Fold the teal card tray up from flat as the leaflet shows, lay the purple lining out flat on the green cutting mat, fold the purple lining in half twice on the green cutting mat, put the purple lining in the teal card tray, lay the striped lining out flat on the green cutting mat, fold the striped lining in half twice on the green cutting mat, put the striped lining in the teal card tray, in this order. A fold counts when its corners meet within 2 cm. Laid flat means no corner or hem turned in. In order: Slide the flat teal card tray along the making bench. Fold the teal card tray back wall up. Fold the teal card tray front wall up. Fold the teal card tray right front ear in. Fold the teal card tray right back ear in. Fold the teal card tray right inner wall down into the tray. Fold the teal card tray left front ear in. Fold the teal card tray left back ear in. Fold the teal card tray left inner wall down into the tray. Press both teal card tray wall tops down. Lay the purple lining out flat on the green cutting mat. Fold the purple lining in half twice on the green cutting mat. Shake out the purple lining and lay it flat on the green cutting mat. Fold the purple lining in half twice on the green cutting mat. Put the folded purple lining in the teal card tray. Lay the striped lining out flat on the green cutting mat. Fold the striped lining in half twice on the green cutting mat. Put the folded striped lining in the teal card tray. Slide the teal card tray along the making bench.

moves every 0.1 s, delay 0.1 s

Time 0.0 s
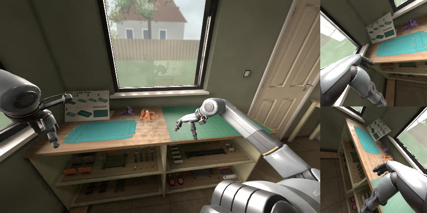C526 R538601371500600501428499569096t517487622i529606624m506607625r482607621e604584290 L404568326499600500573501431096t517513622i529394623m506393625r482393621e394538226 E453525

hold
E509506
E532520
E565539
E598559
E623575
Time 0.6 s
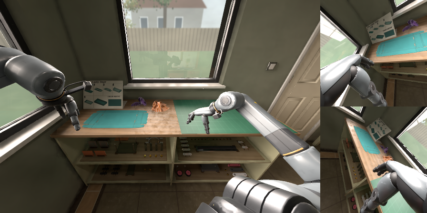C531 R561599363500600501440499580096t517487622i529606624m506607625r482607621e613581273 L421566341499600500561501420096t517513622i529394623m506393625r482393621e395535244 E463531

E636583
E634582
E619573
E591556
E555534
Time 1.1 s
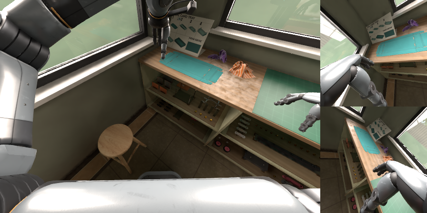C555 R633590298500600501504499600096t517487622i529606624m506607625r482607621e616573195 L511557370499600501496501400096t517513622i529394623m506393625r482393621e429527310 E502555

hold
hold
hold
hold
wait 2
B501500499
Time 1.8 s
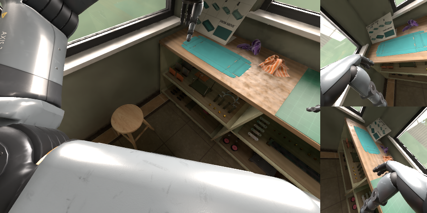C560 R641589280500600501518499598096t517487622i529606624m506607625r482607621e610571181 L530555368499600501483501401096t517513622i529394623m506393625r482393621e441525321 E510560

B506500491
B515500475
R501501501 B525499456
L503502503 B533498442
R503502501 L504502502 B537498435
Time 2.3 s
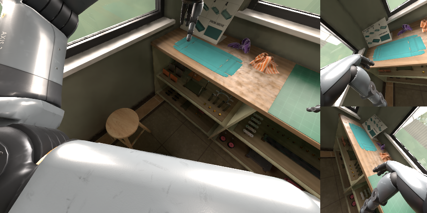C560 R641588280500600501518499598096t517487622i529606623m506607625r482607621e611571181 L530555368499600501483501401096t517513622i529394623m506393625r482393621e441525321 E510560

L503500500 B539498434
B538498437
B533498444
B525499458
B516499475
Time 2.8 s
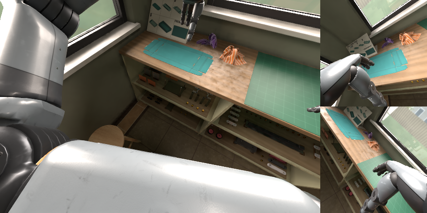C560 R641589280500600500518499598096t517487622i529606623m506607625r482607621e610571181 L530556368499600501483501401096t517513622i529394623m506393625r482393621e439525318 E510560

R498499498 L497498498 B508500492
R497498499 B508500500
B516500502
B528500501
B538500500
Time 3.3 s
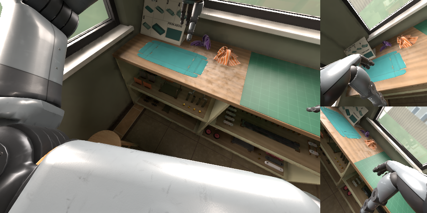C560 R641588281500600501518499598096t517487622i529606623m506607625r482607621e611571181 L530555368499600502483502401096t517513622i529394623m506393625r482393621e441525321 E510560

B547500500
B555500500
L499500500 B560500500
B564500500
B566500500
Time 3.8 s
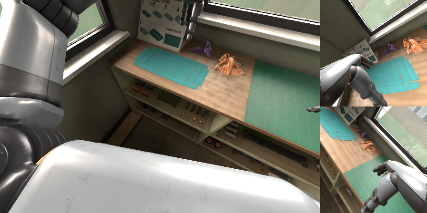C560 R641588280500600501518499598096t517487622i529606623m506607625r482607621e610571178 L530555368499600501483501401096t517513622i529394623m506393625r482393621e441525318 E510560

B567500499
B565500499
B561500500
B556500500
B549500500
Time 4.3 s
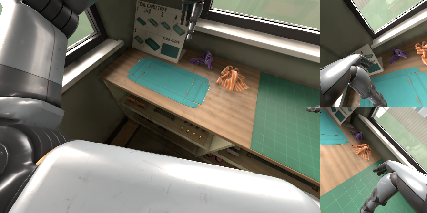C560 R641589280500600500518500598096t517487622i529606623m506607625r482607621e610571177 L530556368499600501483501401096t517513622i529394623m506393625r482393621e440525317 E510560

B542500500
B532500500
B521500500
B510500500
hold
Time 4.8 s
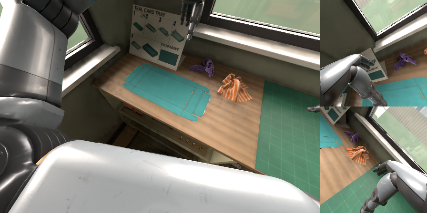C560 R641589280500600500518500598096t517487622i529606623m506607625r482607621e610571179 L530556368499600501483500401096t517513622i529394623m506393625r482393621e441525319 E510560

hold
hold
hold
hold
R500497500e500497500 L500497500e500497500
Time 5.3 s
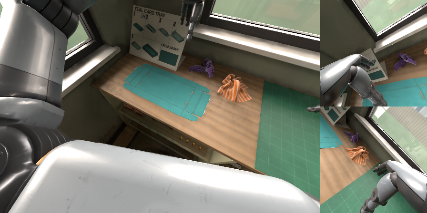C560 R641589280500600501518499598096t517487622i529606623m506607625r482607621e610571181 L530555368499600501483501401096t517513622i529394623m506393625r482393621e441525321 E510560

R500490499e500490500 L500489499e500490500
R500482499e500482500 L500481499e500482500
R499476500e501478500 L500476500e500478500
R499474500e501477501 L499475500e501477500
R500475500e501478501 L499476500e500477500
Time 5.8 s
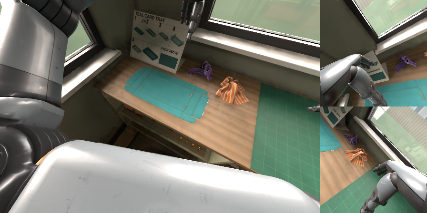C560 R641588280500600501518499598096t517487622i529606623m506607625r482607621e610572181 L530554368499600501483501401096t517513622i529394623m506393625r482393621e441526321 E510560

R500476500e501477501 L500477500e500477500
R500478500e500478500 L500478500e500478500
R500483500e499479499 L500483500e499480500
R500491500e498486499 L500491500e499487501
hold
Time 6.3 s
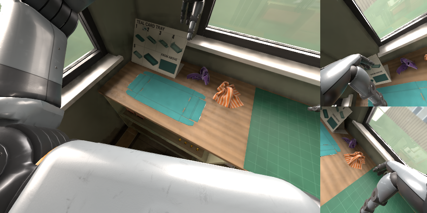C560 R641589280500600501518499598096t517487622i529606623m506607625r482607621e610571181 L530555368499600501483501401096t517513622i529394623m506393625r482393621e441525321 E510560

hold
hold
hold
hold
hold
L501501498499500498500
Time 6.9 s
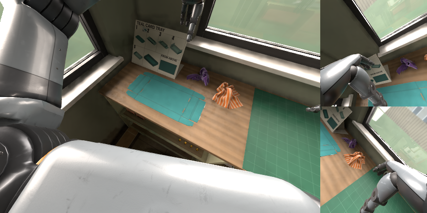C560 R641589280500600501518499598096t517487622i529606623m506607625r482607621e610571181 L530556368499600501483501401096t517513622i529394623m506393625r482393621e441525321 E510560

L504502495497500496500
L508504492494500494500
L511505488492499491500e499504501
L514506485490499489500
L516505481487498487500e497507501
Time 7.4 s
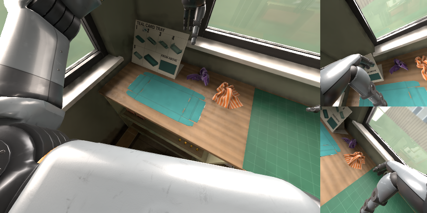C560 R641589280500600501518499598096t517487622i529606623m506607625r482607621e610571181 L534558363510599492483493402096t517513622i529394623m506393625r482393621e440527321 E510560

L518504478484497484500e496508501
L520501476482496482500e494510501
L521497474479495480500e494513502
L521492472475494478500e493514502
L521487472471492477500e493516502
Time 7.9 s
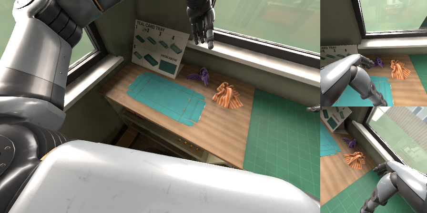C560 R641589280500600501518499598096t517487622i529606623m506607625r482607621e610571181 L546558349542583462484466407096t517513622i529394623m506393625r482393621e438532322 E510560

L520481474468491477500e493517501
L518475478465489477500e493518501
L514469484461487477500e491520500
L510463491457486477500e489520499
L504461501453485478500e489522499
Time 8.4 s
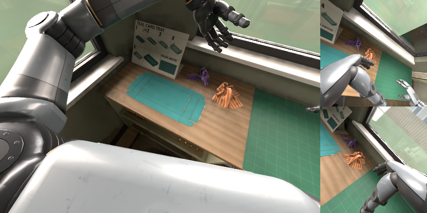C560 R641589280500600501518499598096t517487622i529606623m506607625r482607621e610571181 L557542337577522440476423441096t517513622i529394623m506393625r482393621e435540323 E510560

L499459512449485478500e490523499
L494462523446485480500e490523497
L488467533443486481500e490525496
L483473541441487482500e489523495
L480484548438489484500e490522495
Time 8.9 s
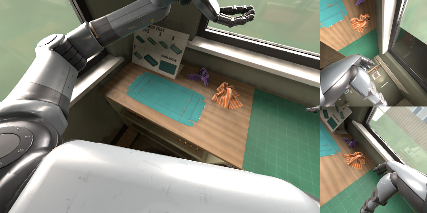C560 R641589280500600501518499598096t517487622i529606623m506607625r482607621e610571181 L555520349583447483450415518096t517513622i529394623m506393625r482393621e430552321 E510560

L478492550438491485500
L479501549438494486500e492518495
L482509543438497487500
L486515536439501488500e494510496
L492519527441504489500
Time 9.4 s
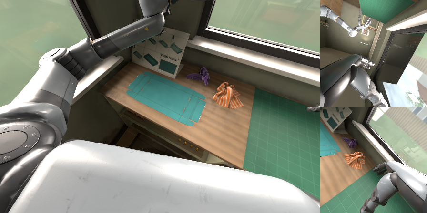C560 R641588280500600501518499598096t517487622i529606623m506607625r482607621e610571181 L544518377568454558432491573096t517513622i529394623m506393625r482393621e425561319 E510560

L497523519444505490500e496503498
L502527513447505492500
L504533509449504495500e498501499
L503541508452502499500
L500553509456499505500
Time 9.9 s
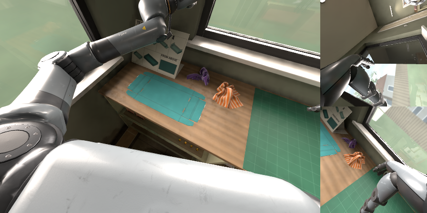C560 R641588280500600501518499598096t517487622i529606623m506607625r482607621e610571181 L544536386571515569442567545096t517513622i529394623m506393625r482393621e423563318 E510560

L492569510460496511500e494502497
L482580509465495518500e491503496
L473584505472496523500e490505495
L466580499479499525500e490507494
L460573495483501525500e490506493
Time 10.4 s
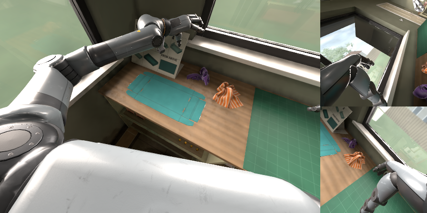C560 R641588280500600501518499598096t517487622i529606623m506607625r482607621e610571181 L535578390552572546421561495096t517513622i529394623m506393625r482393621e420564316 E510560

L457567490485503524500
L457559487487505522500e491505493
L458552484489507519500
L460545482489508517500e492507494
L463537482490508514500
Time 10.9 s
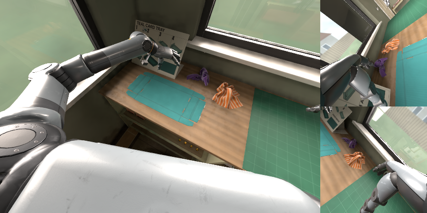C560 R641589280500600501518499598096t517487622i529606623m506607625r482607621e610571181 L509614381518596519402520494096t517513622i529394623m506393625r482393621e413569311 E510560

L468530483491508512500
L472524484492507510500
L476519485493506508500e497504496
L480514487494505506500
L485511490495504504500
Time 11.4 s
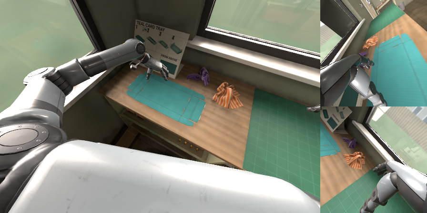C560 R641589280500600501518499598096t517487622i529606623m506607625r482607621e610572181 L495627372504600505400504504096t517513622i529394623m506393625r482393621e410570309 E510560

L490507494497503503500
L495503497498502502500
hold
hold
hold
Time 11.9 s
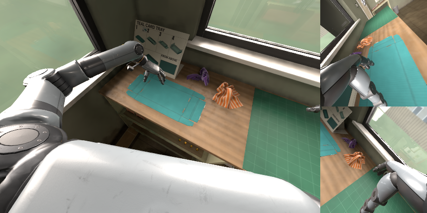C560 R641589280500600501518499598096t517487622i529606623m506607625r482607621e610571181 L491629370501600501400501508096t517513622i529394623m506393625r482393621e410571308 E510560

R499500501
R497501504502499501500
R494503510504497501500
R490505516507495502500e500505503
R485506522509494503500
R481506526512493504500e499510505
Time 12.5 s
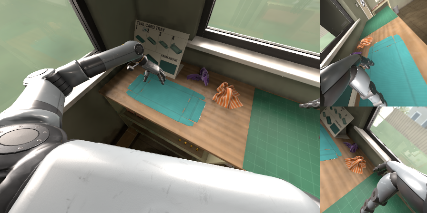C560 R637591287497599510511491599096t517487622i529606623m506607625r482607621e610574182 L491629370501600501400501508096t517513622i529394623m506393625r482393621e410571309 E510560

R476506531515492505500e499512506
R472505535517492506500e499515508
R468503539519493508500e498518510
R466500541521494509500e497519512
R463497542522496510500e496521513
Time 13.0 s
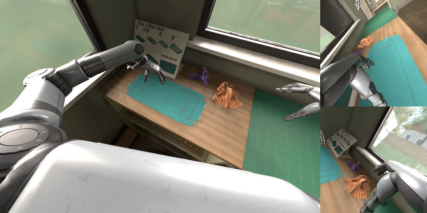C560 R622593306483592536502464593096t517487622i529606623m506607625r482607621e610580186 L491629370501600501400501508096t517513622i529394623m506393625r482393621e410571309 E510560

R462495543523498512500e496523515
R461493542523501514500e495524516
R463493540521504516500e494524518
R464495538519506517500e492524520
R465498536515509517500e492524522
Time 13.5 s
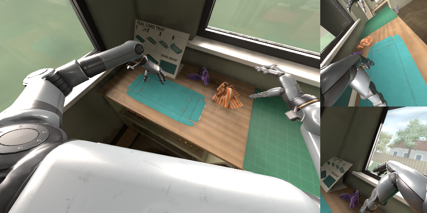C560 R602589329465565568515433572096t517487622i529606623m506607625r482607621e608591194 L491629370501600501400501508096t517513622i529394623m506393625r482393621e410571309 E510560

R466504534510511518500e491524523
R464511531506512518500e490523525
R461520527500512517500e490521525
R459528523493512515500e490520526
R458532519489512510500
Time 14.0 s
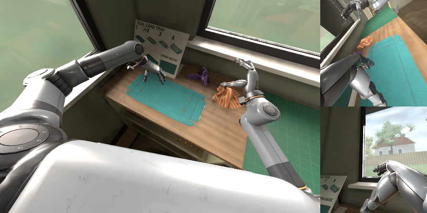C560 R582594347463545581550436558096t517487622i529606623m506607625r482607621e604602207 L491629370501600501400500508096t517513622i529394623m506393625r482393621e410571308 E510560

R457533513487511504500e491514529
R456533507484508500500
R455533500482506497500
R453534493480503494500
R453533486479501493500e491507527
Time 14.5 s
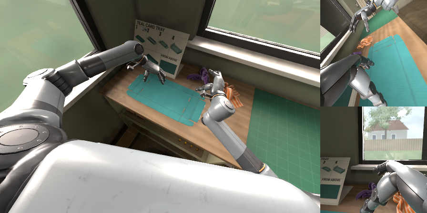C560 R558613351474565571563455564096t517487622i529606623m506607625r482607621e599610222 L491629370501600501400500508096t517513622i529394623m506393625r482393621e410571308 E510560

R455530480479499491500e494504526
R460527476480497490500e493503524
R463525473480495489500e493502523
R468522472481494488500e493501521
R473518472483494489500e493501519
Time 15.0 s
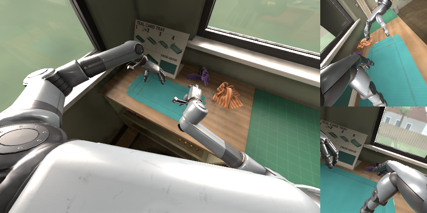C560 R535631335488592538551473582096t517487622i529606623m506607625r482607621e594613238 L491629370501600501400501508096t517513622i529394623m506393625r482393621e410571308 E510560

R479514473486495489500e494501517
R484511475488495490500e495500514
R488509478489495491500
R491506482491496493500e496500510
R494504488494497495500
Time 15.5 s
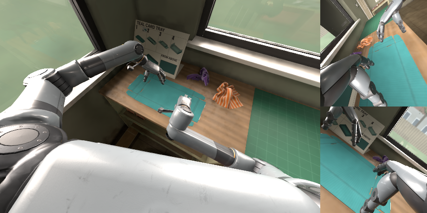C560 R527637322503599517539484590096t517487622i529606623m506607625r482607621e591613244 L491629370501600501400501508096t517513622i529394623m506393625r482393621e410571309 E510560

R497502493497498497500
R499501497498499498500
R499500499
hold
hold
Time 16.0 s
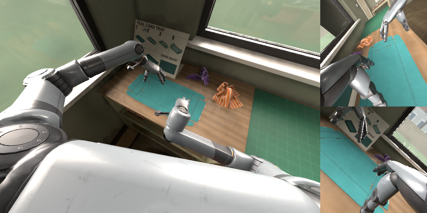C560 R526637320506599513537485592096t517487622i529606623m506607625r482607621e590613246 L491629370501600501400501508096t517513622i529394623m506393625r482393621e410571309 E510560

hold
Rm500497500
Rm500481498r501487502
Rm500453484r503461495
Ri500499500m500444461r505439469
Rm500459455r504448451
Rm500483467r501474454
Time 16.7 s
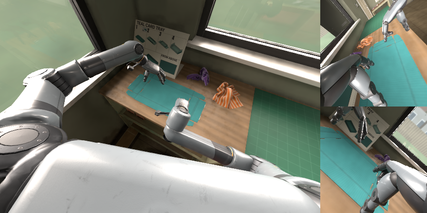C560 R526637320506599513537485592075t517487622i529605624m506552598r487553605e590613246 L491629370501600501400501508096t517513622i529394623m506393625r482393621e410571308 E510560

Rr500494474
Rr500500491
Rt500501500i500497501r500500496
R498503501t500506502i499488502 L500505500
R494506502500501500500t500512502i499484499 L501511501500501500500
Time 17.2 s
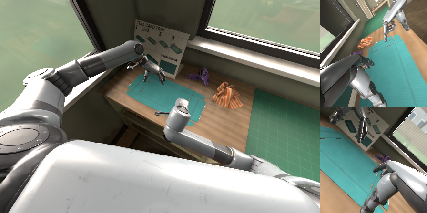C560 R526637320506599513537485592070t517487622i529603624m506544576r487540567e590613246 L491629370501600501400501508096t517513622i529394623m506393625r482393621e410571309 E510560

R490509503500503500500t500514501i499487497 L501516502500503500500
R488511503500504500500t500510500i499489491 L502519503500503500500
R487513503500505500500t500508495i499489486 L502522503500504500500
R486514503500505500500t500511487i500494491e485504507 L502523503500505500500
R486514504500505500500t500511485i500497493 L502523503500504500500
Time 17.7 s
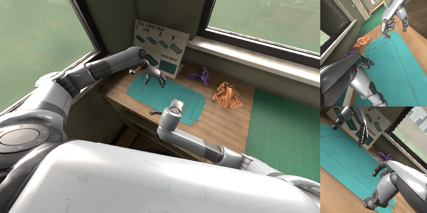C560 R520643321507599513543486589039t517505622i527579613m506544575r487540566e584616247 L492639371501600501401501514096t517513622i529394623m506393625r482393621e414575309 E510560

R487513504500505500500t500508494i500498499m500500499 L502522503500504500500
R489511503t500496502i500500499 L501519502501503500500
R491509503501502501500t500501497i500499499 L501516502501502500500
R494506502t501505497i500495498m500500499r500500499 L501510501
R498502500500501500500t500500498i500500499 L501504501500501500500
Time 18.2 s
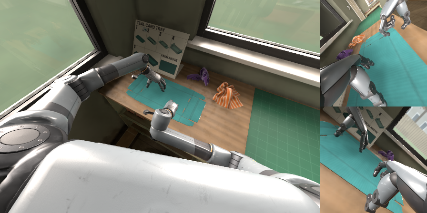C560 R514650323507599513549485586031t517513611i527578610m506544575r487540566e576618250 L493650373501600501402501520096t517513622i529394623m506393625r482393621e421580310 E510560

Rt500500498i500501500m500500501r500500501
Rm500500501r500500501
R500500500
L500500500
L500502500
L500503499
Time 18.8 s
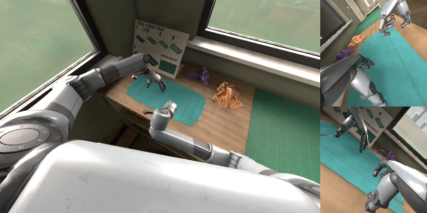C560 R514650323508599513550485586029t518515608i527577609m506544575r487540567e575618250 L493650373501600501402501520096t517513622i529394623m506393625r482393621e422580311 E510560

L500503499
L500503500
L500504500
L500504500
L500503500
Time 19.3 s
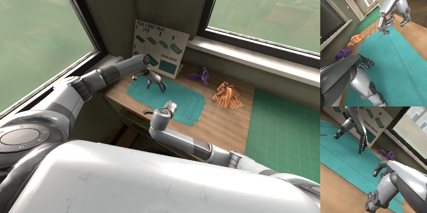C560 R514650323507599513550485586029t518515608i527577609m506544575r487540567e575618250 L493653373501600501402501520096t517513622i529394623m506393625r482393621e422581311 E510560

L500503500
L500504500
L500500500
hold
hold
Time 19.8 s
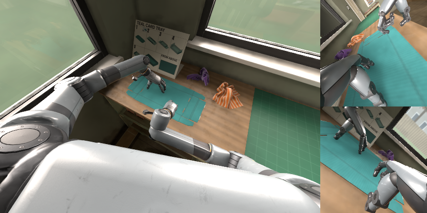C560 R514650323508599513550485586029t518515608i527577609m506544575r487540567e575618250 L493653373501600501402501520096t517513622i529394623m506393624r482393621e422581310 E510560

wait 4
L500502500
L500504500
L500506500
L500506500
L500507500
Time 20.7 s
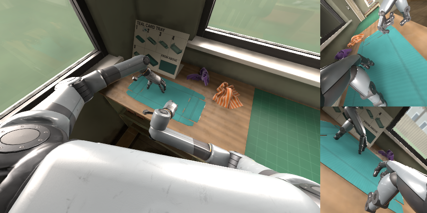C560 R514650324508599513550485586029t518515608i527577609m506544575r487540567e576618251 L493653373502600501402502521096t517513622i529394623m506393624r482393621e423582311 E510560

L500507500
L500508500
Lm500501501
Lm500500502
hold
Lm500500502
hold
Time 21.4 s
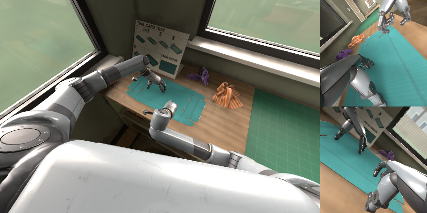C560 R514650324508599513550485586029t518515608i527577609m506544575r487540567e576618251 L493653374504600501402503521096t517513622i529394623m506393625r482393621e423582311 E510560

hold
hold
L500509500499499503500
hold
hold
L500508500
hold
L500509500m500499500
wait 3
R501505503
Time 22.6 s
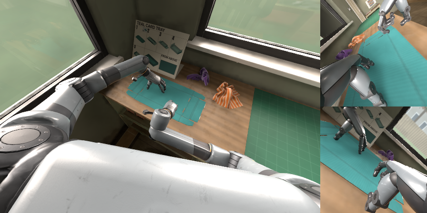C560 R514650324508599513550485586029t518515608i527577609m506544575r487540567e576618251 L493653374504600501402504520096t517513622i529394623m506393624r482393621e423582311 E510560

R502510504
R503512505
R503512505
hold
R501503502
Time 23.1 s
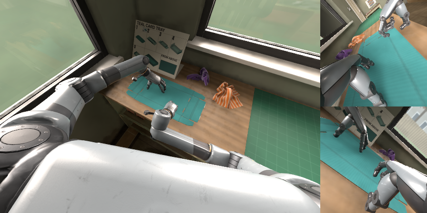C560 R515654325508599513550485586029t518515608i527577609m506544575r487540567e576618251 L493653374504600501402503520096t517513622i529394623m506393624r482393621e423582311 E510560

Lt501499500
Lm500500501
hold
Lm500500502
R500501502
